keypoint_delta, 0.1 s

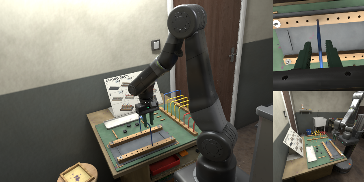R 10 527 850, 0 100 0, -91 0 -41, 26. Base. Camera 690, -4 37 93, 99 10 0

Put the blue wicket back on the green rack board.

R500499500477501490524501512 B500500500
